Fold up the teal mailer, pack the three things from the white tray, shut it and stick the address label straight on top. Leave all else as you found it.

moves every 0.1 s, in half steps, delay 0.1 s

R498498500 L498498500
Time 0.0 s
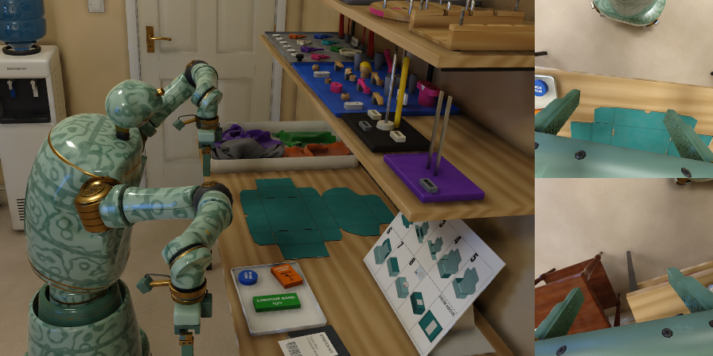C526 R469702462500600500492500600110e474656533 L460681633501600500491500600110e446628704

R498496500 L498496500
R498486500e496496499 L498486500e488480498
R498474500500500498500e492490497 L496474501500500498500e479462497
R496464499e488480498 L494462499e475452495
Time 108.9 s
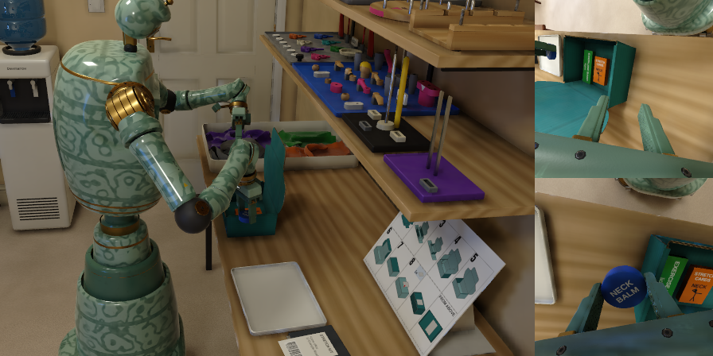C526 R492716623507600507440498580053e460677552 L480699719507577436493564576040e407673764

R494486608502442498500e536510595
R494488610500442498500e532508601
R494490612500442498500e526504606
R492490610500440500500e520498604
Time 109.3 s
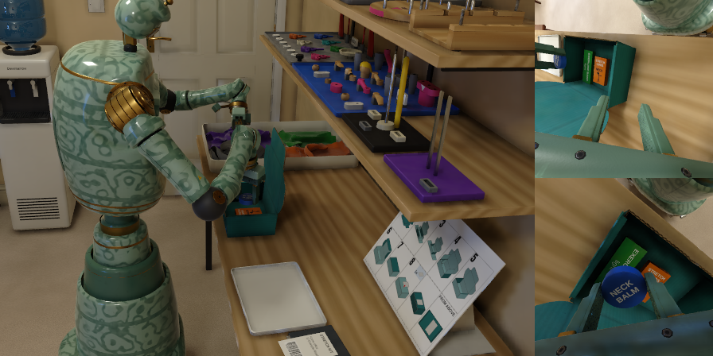C526 R491713649504600509410499543053e469679578 L480699719507577436493564576040e407673764

R490490608500438500500e512492604
R490492606500436498500e506490602
R494500596500440498500e498490594
R496514584500448498500e490496582
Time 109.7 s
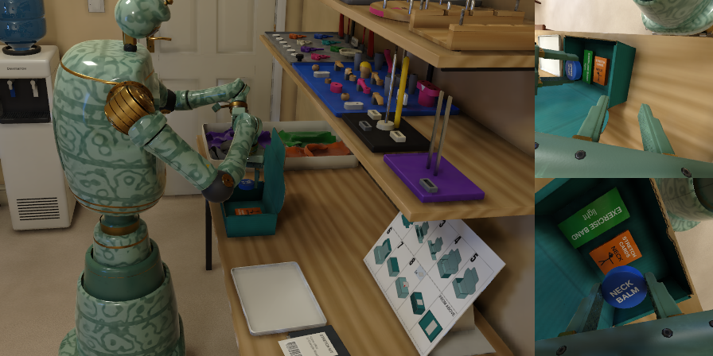C526 R489712669500600509400499504053e471677594 L480699719507577436493564576040e407673763

R497518558502464500500e487498556
R499512528502482500500
hold
hold
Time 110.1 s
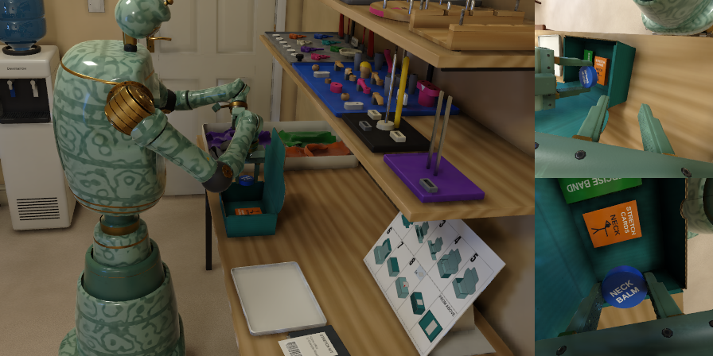C526 R489715679498600509402500482053e469676607 L480699719507577436493564576040e407673763

hold
hold
hold
R500500498
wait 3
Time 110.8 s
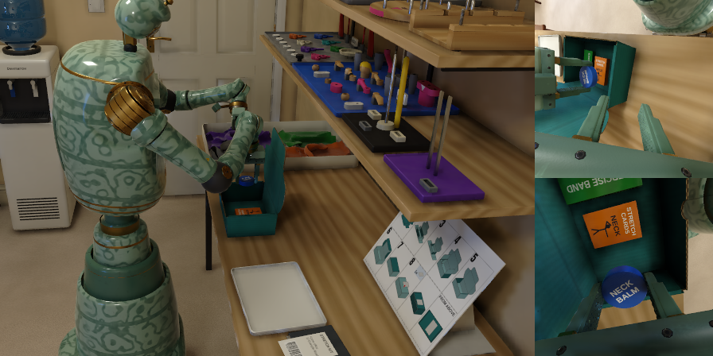C526 R489715679498600509402500482053e469676607 L480699719507577436493564576040e407673763

R498536500
R498572500
R498588498
R498582498
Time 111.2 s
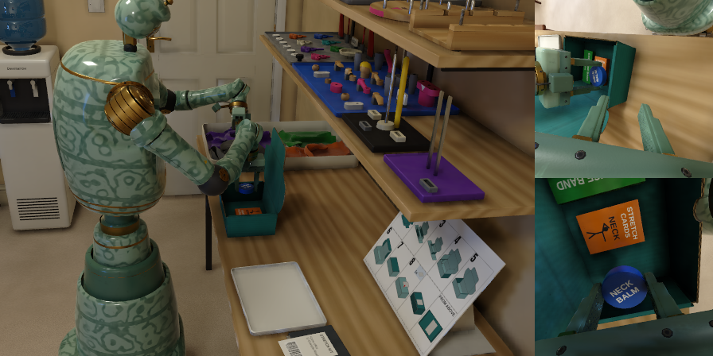C526 R489727679497600508402499482053e466680607 L480699719507577436493564576040e407673763

R498560500
R498536502
R498524502
R500522502500500498514
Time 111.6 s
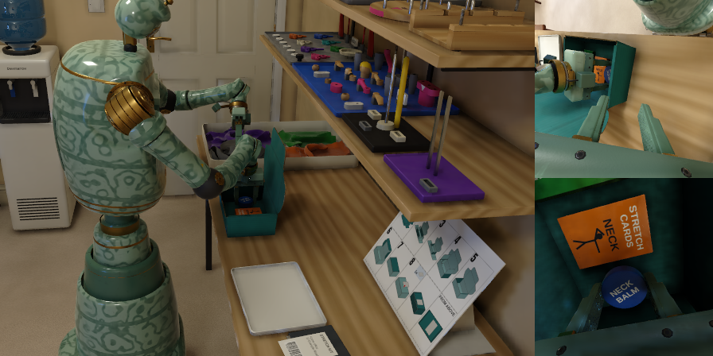C526 R489736679498600509402499482053e463682607 L480699719507577436493564576040e407673763

R500514502500500498508
R500504500
hold
hold
hold
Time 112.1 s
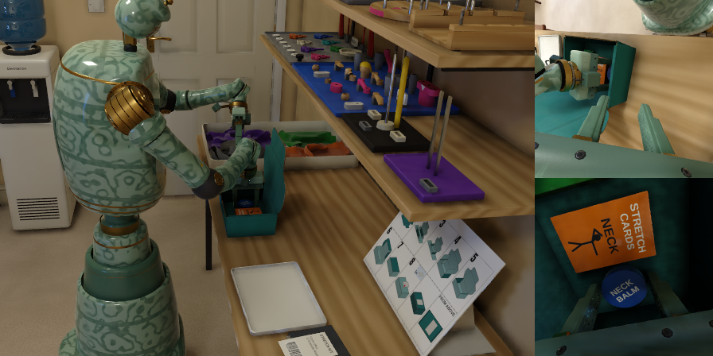C526 R489739679499600509402500482061e463682607 L480699719507577436493564576040e407673763

R498456500 L516478498498524490500
R500416494502502498496 L534454499494548478500e566484491
R505412466512504486500 L538440501492558476500e578472490
R507432432523508470496 L532440503490558476500
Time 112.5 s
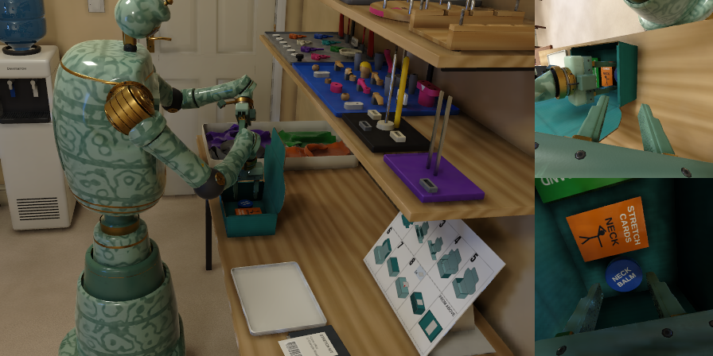C526 R489726677503599512401505484057e465682602 L486691719498574432520566572040e418670762

R506454406531508461500 L526448503487554472500
R508470398535506461496 L524460502487550466500
R512476396535502465500 L526474499487546460500
R516476396533500471496 L530484495487542454500
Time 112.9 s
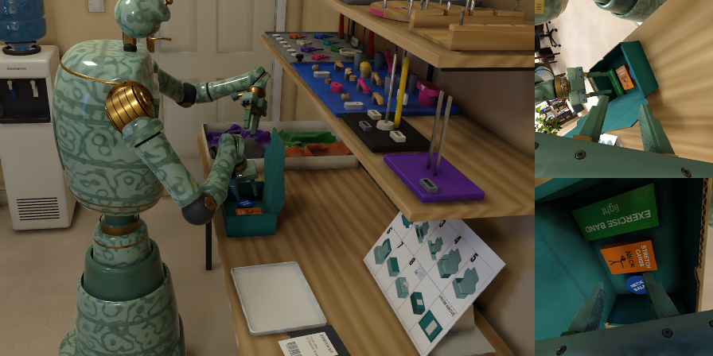C526 R491719659527591532405531492049e460686578 L491683720488570429555564554040e427665761

R522472398532496481500 L532496489489538450500e521514474
R528468401530490489496 L536502485493532446500e519524464
R536464403526486501500 L542510477495526444500
R542466405522486510500 L543516467497522444500
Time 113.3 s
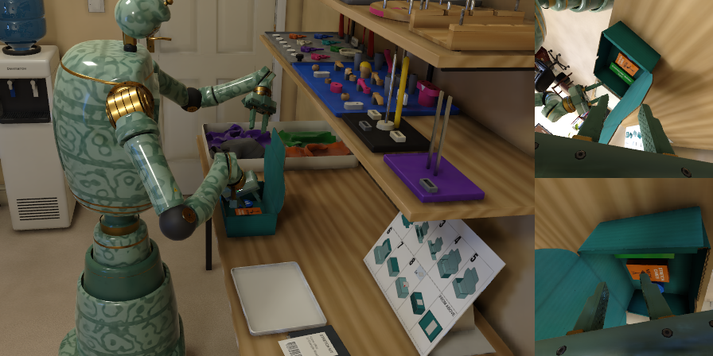C526 R497712636533577554409542496041e450674540 L499683717497567426589536528040e433670752

R548470409520486520500 L539528457499518450500
R556470413519486526500e509422448 L533532455501514458500
R567464423515488532500 L519522470502508476500
R571456441515488538503
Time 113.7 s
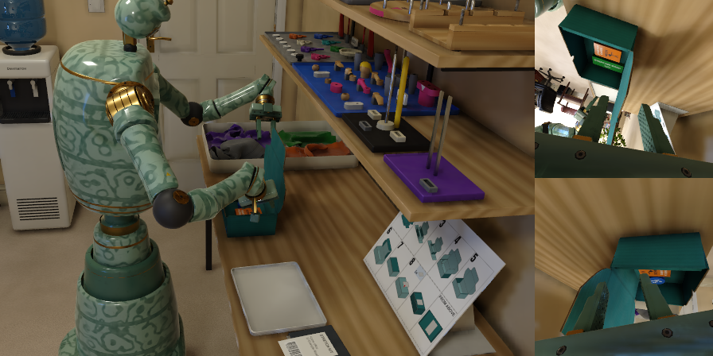C526 R507707619518574565405529492041e451660529 L506688709507566425598509518040e435677741

R564434477513490542500 L500502500500498498500
R550418513511494544496
R533426543507498536500
R515448558503500526500 L498498500
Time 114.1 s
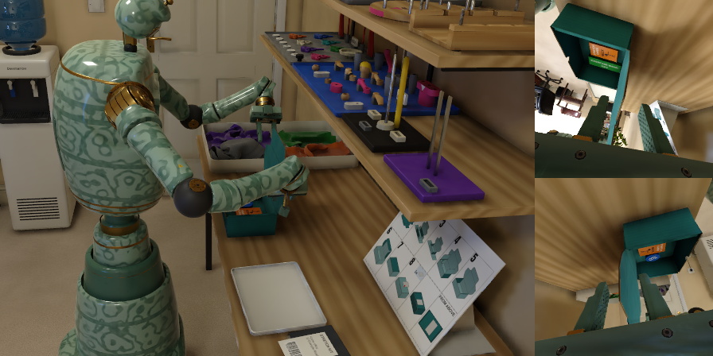C526 R519693616493570571401501488040e462655534 L506689708509566426598507518040e435679738

R505474542500500514500
hold
hold
R498498500
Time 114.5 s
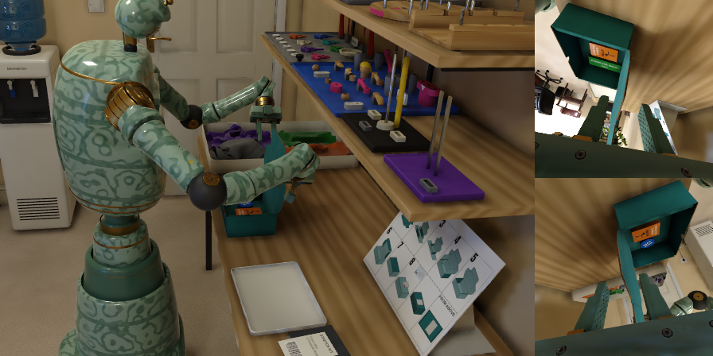C526 R520688623486568572401493488040e470654541 L506688708509566426598507518040e435679738

hold
hold
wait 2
L498496500
hold
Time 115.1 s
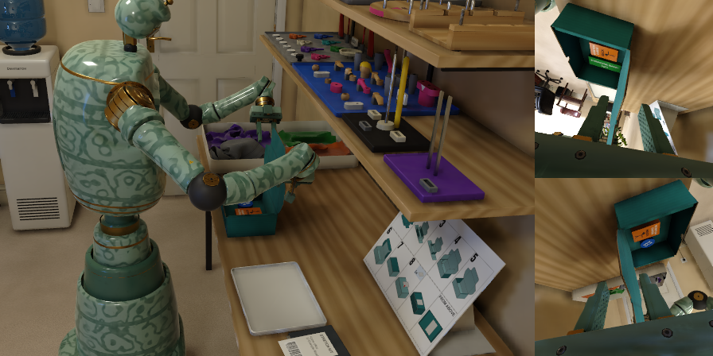C526 R520688623486568572401493488040e470654541 L506688708509566426598508518040e435679738

hold
hold
R496512512 L500512488500498500500
R493524526500500502500 L500524476
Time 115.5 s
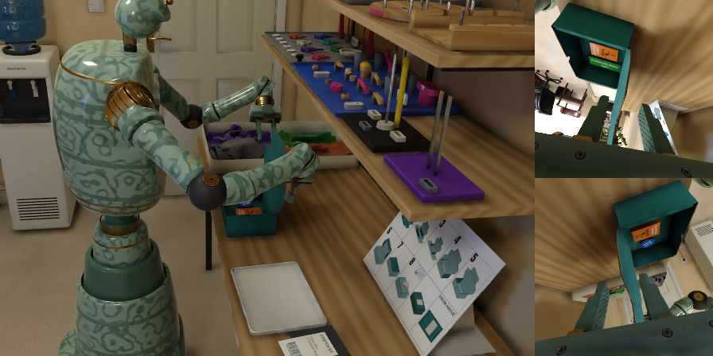C526 R520688623487568572401493488040e470654541 L506688709509566426598507518040e435679739

R493530532 L499530468500498500500
R493526532 L501528466
R493528532 L503528466
R493528530 L503526470
